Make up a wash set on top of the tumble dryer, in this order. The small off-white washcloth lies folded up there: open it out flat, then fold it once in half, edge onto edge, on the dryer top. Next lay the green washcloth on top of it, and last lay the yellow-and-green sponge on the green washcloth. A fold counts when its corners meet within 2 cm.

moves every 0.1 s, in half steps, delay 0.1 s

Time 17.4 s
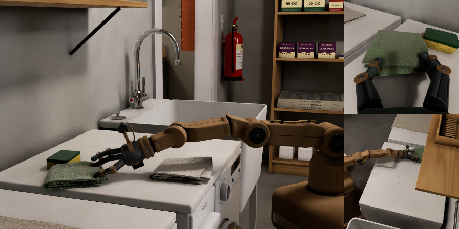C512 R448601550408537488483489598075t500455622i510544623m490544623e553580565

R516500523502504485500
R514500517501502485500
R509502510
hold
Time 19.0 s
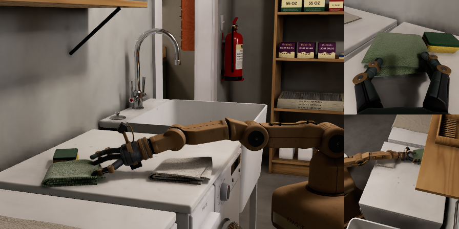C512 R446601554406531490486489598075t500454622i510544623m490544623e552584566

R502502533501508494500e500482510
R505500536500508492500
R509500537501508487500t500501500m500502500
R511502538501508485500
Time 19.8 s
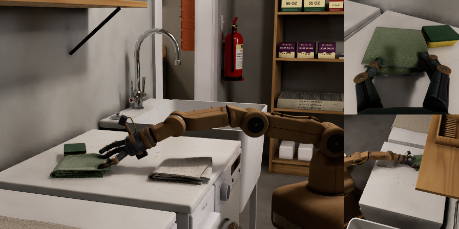C512 R449600567410544500495490599075t500454622i510544623m490543623e554574570

R524500537500512484500
R527500535500512484500
R528502532498512484500
R526502531498510484500
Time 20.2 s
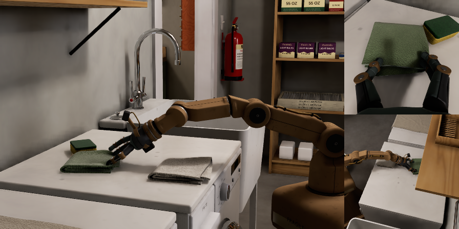C512 R456600576418556508503490599075t500455622i510544623m490544623e556568573

R525500527499510486500
R525500525499510486500
R524502521499508488500
R521502518500508490500
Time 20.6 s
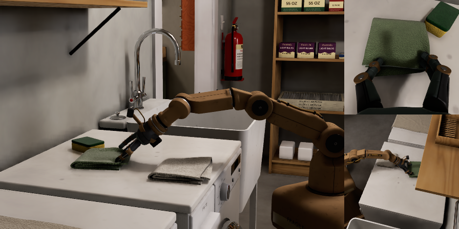C512 R461600582424564512508491599075t500455622i510544623m490545623e557564574

hold
R503502503m500501500
R500502502500500498500
hold
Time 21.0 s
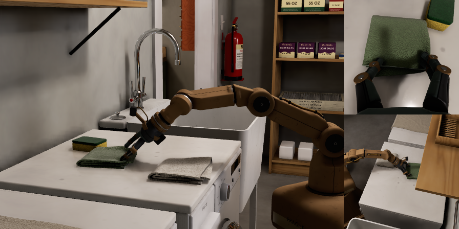C512 R465600585428568515512491599075t500455622i510544623m490545623e559562575

hold
R488504495501498506500
R475504490503498512500
R461504491502496518500
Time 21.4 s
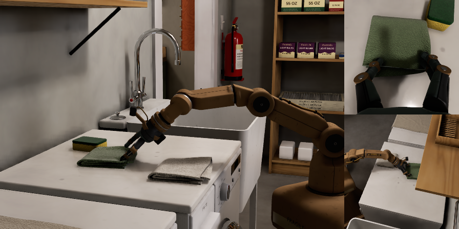C512 R464600585427567515512491599075t500455622i510544623m490545623e558562575

R448504496504496526500
R443504504506498532500
R444506508507498535500t500499500m500499500
R449506510507498535500
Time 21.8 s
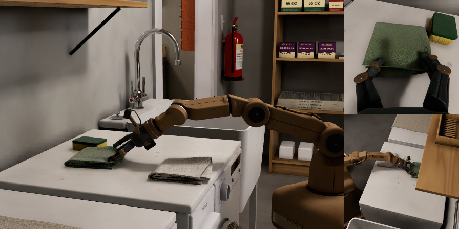C512 R456600584418556515511490599075t500456622i510544623m490545623e555570574

R459504510504498534500
R472504511504498524500
R487504514503500514500t500498500e495546505
R497504523501508504500e501526506
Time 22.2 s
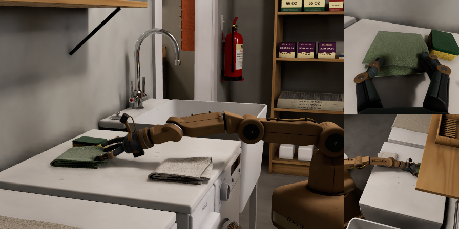C512 R447601586407534516513489599075t500455622i510544623m490545623e552582575

R507502529500514498500e499498502
R512502532499518494500e502480500
R516502531498522492500e505478497
R520500532499526494500t500501500e503470495
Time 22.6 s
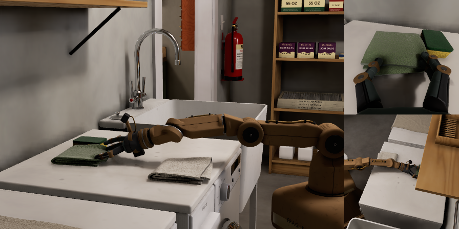C512 R447601592409533524521489597076t500454622i510544623m490543623e552583576

R523502534499526494500
R527502533497528495500m500502499
R531502534497530495500t500501500
R534502531499530494500m500503499
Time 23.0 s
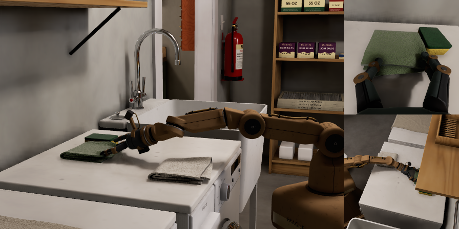C512 R453601599417538540539490591075t500454622i510544623m490543623e553577575

R538500530496528493500t500501500m500503500
R542500527493526489500t500501500
R543500524490522484500
R545500522485512479500t500501500
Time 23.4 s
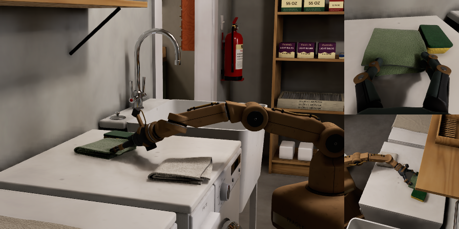C512 R461600606429544555557490582076t500455622i510544623m490544623e554571574

R545500522480504476500
R544500520480502476500
R543500516482500476500
R543500514485500479500
